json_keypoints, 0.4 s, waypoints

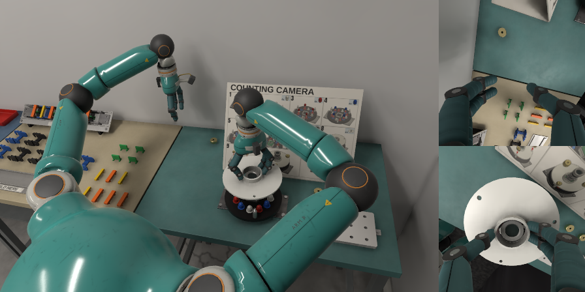R 483 -69 137, 1 0 -100, 83 -56 1, 50, tips 0 -35 145, 12 32 146, -12 33 146. L 571 282 181, 0 -1 -100, -85 -53 0, 49, tips 0 34 145, 12 -32 146, -12 -33 146. Base. Camera -59 -406 789, 59 48 -65, 57 -82 -9
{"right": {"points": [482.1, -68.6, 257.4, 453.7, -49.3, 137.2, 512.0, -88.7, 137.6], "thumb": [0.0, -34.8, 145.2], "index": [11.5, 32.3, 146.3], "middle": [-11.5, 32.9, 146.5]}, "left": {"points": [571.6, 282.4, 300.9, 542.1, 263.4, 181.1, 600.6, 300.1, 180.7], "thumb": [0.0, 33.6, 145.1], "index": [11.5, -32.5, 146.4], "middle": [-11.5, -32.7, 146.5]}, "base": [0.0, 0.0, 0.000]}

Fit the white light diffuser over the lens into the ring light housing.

{"right": {"points": [482.1, -70.2, 219.6, 459.6, -54.4, 99.6, 505.8, -85.7, 99.7], "thumb": [0.0, -6.5, 136.4], "index": [11.5, 10.4, 140.3], "middle": [-11.5, 10.0, 140.6]}, "left": {"points": [571.4, 281.4, 301.1, 541.5, 263.8, 181.1, 600.7, 299.7, 181.1], "thumb": [0.0, 33.9, 145.2], "index": [11.5, -32.7, 146.5], "middle": [-11.5, -32.4, 146.4]}, "base": [0.1, 0.6, -0.001]}
